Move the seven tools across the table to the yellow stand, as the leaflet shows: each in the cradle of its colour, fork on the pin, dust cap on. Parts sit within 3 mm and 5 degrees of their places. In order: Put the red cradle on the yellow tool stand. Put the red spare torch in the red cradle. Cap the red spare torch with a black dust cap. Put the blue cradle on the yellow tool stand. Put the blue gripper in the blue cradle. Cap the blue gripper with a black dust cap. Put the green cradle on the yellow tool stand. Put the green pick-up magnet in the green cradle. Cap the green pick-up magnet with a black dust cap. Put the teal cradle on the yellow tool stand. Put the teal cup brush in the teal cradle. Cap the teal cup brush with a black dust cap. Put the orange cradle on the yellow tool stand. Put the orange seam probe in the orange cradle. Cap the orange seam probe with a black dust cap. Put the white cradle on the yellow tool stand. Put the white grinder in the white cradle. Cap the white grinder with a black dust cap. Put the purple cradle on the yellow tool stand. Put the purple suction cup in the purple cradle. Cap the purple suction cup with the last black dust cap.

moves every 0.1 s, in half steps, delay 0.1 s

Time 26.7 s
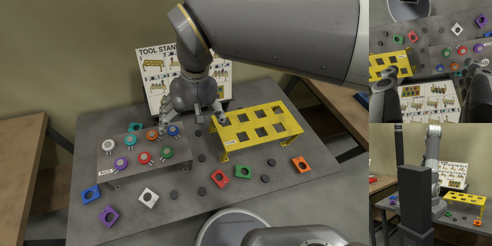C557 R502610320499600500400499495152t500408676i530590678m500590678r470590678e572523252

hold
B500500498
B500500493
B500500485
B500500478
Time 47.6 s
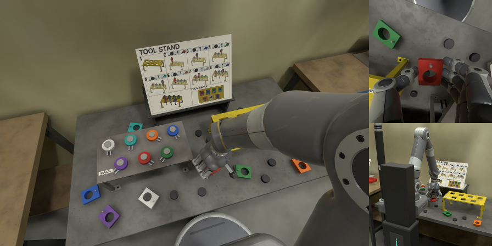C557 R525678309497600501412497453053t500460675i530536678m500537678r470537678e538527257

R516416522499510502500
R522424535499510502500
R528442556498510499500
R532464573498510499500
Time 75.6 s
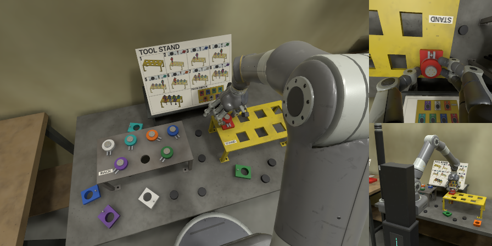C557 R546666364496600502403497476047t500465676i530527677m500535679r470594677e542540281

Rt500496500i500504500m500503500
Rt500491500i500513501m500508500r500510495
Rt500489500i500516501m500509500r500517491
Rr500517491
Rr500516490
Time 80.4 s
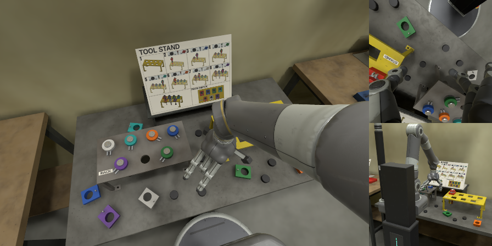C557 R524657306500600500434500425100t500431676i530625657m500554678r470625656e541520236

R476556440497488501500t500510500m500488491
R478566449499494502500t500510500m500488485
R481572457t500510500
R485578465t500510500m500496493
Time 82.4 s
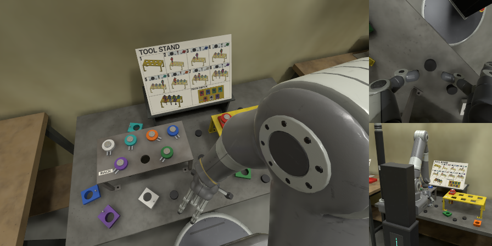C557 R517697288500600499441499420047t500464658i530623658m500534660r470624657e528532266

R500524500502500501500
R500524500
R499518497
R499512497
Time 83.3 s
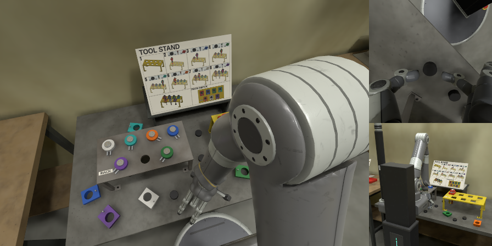C557 R517704288500600500441500420047t500464658i530623658m500534660r470624657e524537272

R500508500
R500508500
R500508500
R500508500
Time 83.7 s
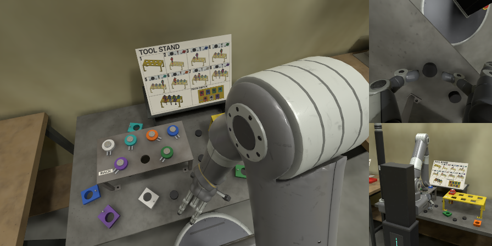C557 R517705288500600500441500420047t500464658i530623658m500534660r470624657e523538274

R501508498
R501508498
R500510500
R499508502
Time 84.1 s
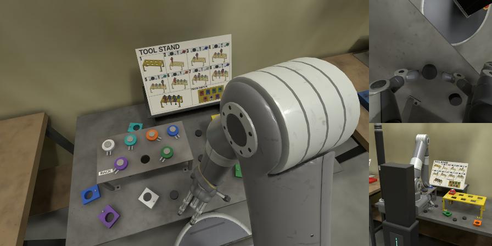C557 R517707288500600500441500420047t500464658i530623658m500534660r470624657e522540275

R499506502
R500504500
R499504497
R500504500
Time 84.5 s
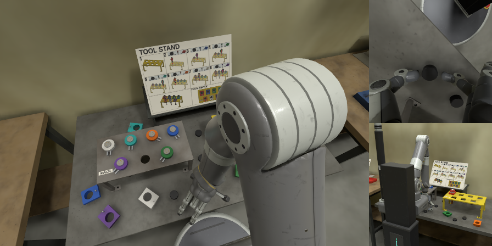C557 R516709288500600500441500420047t500464658i530623658m500534660r470624657e521541277

R499504502
R499504502
R500504500
R500504500
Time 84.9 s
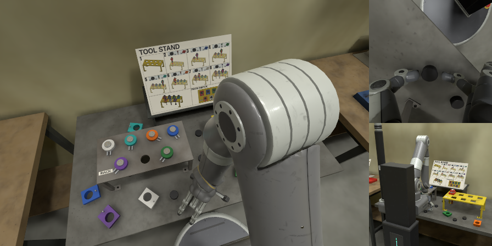C557 R516710288500600500441500420047t500464658i530623658m500534660r470624657e520542278

R500504500
hold
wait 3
R500502500
hold
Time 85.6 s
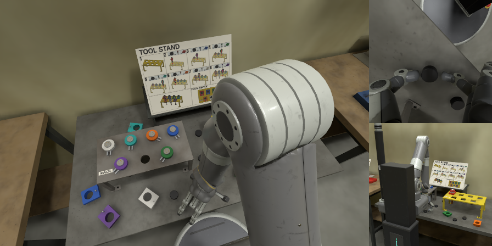C557 R516710288500600500441500420047t500464658i530623658m500534660r470624657e520542278

R500502500
Rm500501500
R500500500
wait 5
Rm500500501
Rt500508499m500491500
Rt500511499m500488500
Rt500510500m500488500
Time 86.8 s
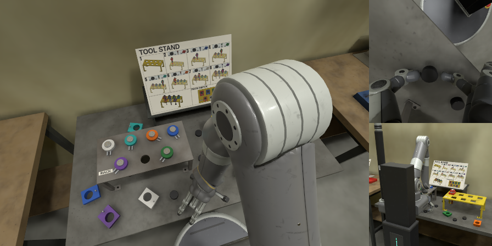C557 R516711288500600500441500420041t500466658i530623658m500531660r470624657e520543279

Rt500501500m500500499
Rt500501499i500499500m500498498r500496503
Rt500502498i500494505m500496497r500493506
Ri500491507r500492506
Rt500503499i500492506m500494499r500492506
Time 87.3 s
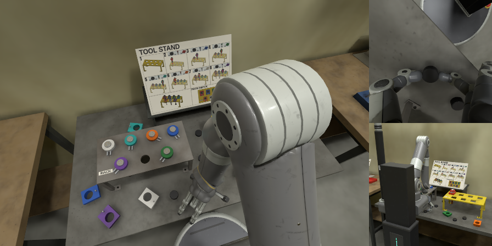C557 R516711288500600500441500420034t500470658i530619662m500527659r470621659e520543279

Rt500503499i500495504r500492506
R502502501i500498501r500492506
Rt500504499m500494498r500492505
Ri500499500r500492505
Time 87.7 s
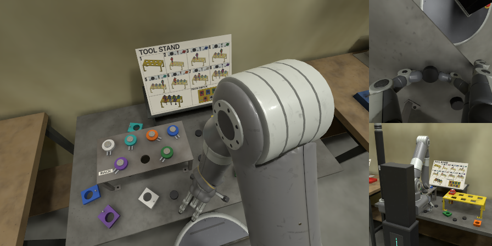C557 R516711288499600499441499419033t500470658i530609670m500527660r470617663e521543279

R502500501i500496503r500492505
Ri500494504r500492505
hold
Ri500500499r500492505
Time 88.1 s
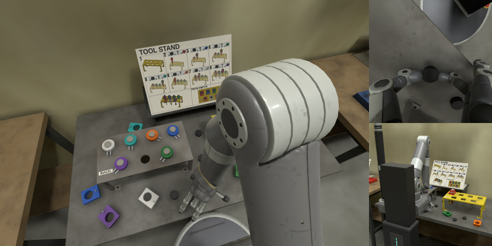C557 R516710288499600499441499420033t500471658i530607671m500527660r470615664e521543279

Ri500500499r500492505
R501502503i500498501
Ri500493503
hold
R500500500500500500500
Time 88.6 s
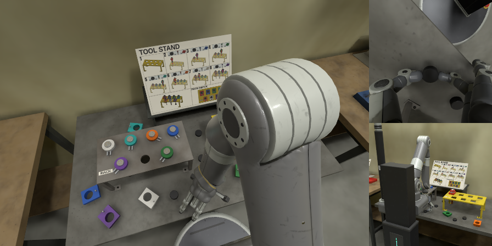C557 R516710288499600499441498419033t500471658i530605672m500527660r470613665e522543279

R501496503t500505498i500492504m500492497
R502492505503500497500i500493504m500491496r500494504
R500488504t500506498r500494504
R498482504i500493503r500494504
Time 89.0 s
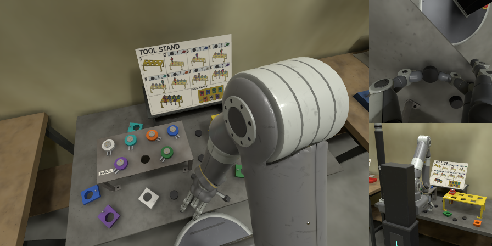C557 R517709288499600499441498419033t500471658i530601673m500527660r470609668e523542278

R500472504501502498500i500495502r500494504
R500462500r500494504
R500456500r500494504
R501454503i500499500r500493504
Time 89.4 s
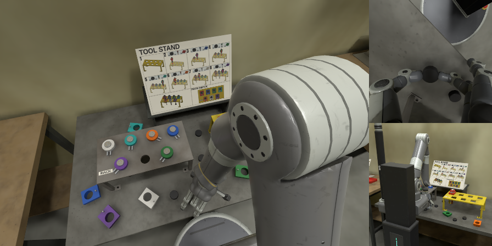C557 R516703288500600499440499420032t500471658i530595676m500526660r470602673e524537272

R504444506
R506426507
R510416513
R513414521
